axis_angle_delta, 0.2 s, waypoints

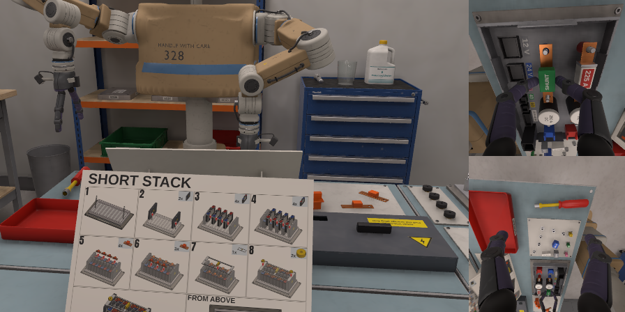R 345 -331 225, 0 0 -100, -100 0 0, 126, tips 0 -74 146, 0 74 147. L 308 200 51, 0 -1 -100, 100 -1 0, 25, tips 0 21 145, 0 -20 146. Base. Camera 1538 267 537, -94 -8 -32, -9 100 1

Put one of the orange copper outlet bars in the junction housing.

right position: 0.0 0.0 0.0; rotation: -0.92 0.39 -0.04 0.1; thumb: 0.0 0.0 0.0; index: 0.0 0.0 0.0
left position: 0.0 0.3 1.6; gripper: 2.4; thumb: 0.0 -0.1 0.0; index: 0.0 0.1 0.0
base: 0.0 0.0 0.0
